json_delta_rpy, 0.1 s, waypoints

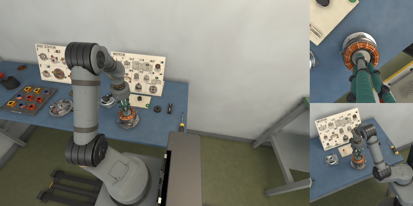R 232 -405 126, -1 -1 -100, -100 -1 1, 29. Base. Camera -47 92 816, 12 -64 -76, -98 -18 0

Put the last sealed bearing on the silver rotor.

{"arm": {"position": {"x": 1.0, "y": 0.2, "z": -2.8}, "rotation": {"roll": 0.0, "pitch": -0.1, "yaw": 0.1}, "grip": 0.12}, "base": {"forward": 0.1, "left": 0.0, "turn_left": 0.0}}
